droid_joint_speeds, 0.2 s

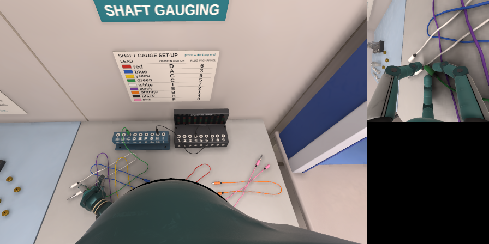R joints -61 5 53 -149 -36 -26, 368 386 880, 55 53 -64, -47 -44 -77, 26, tips 0 -23 153, 18 10 151, -18 10 151. Torso joints 845. Base. Camera 98 -16 1728, 55 -11 -83, -20 -98 0

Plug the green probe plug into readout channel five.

[0.00, 0.00, 0.00, -0.01, 0.00, 0.01, 0.78, 0.000, 0.000, 0.000, 0.000, 0.000, 0.000, -0.009, 0.004, 0.002, 0.000, 0.000, 0.000, 0.00]
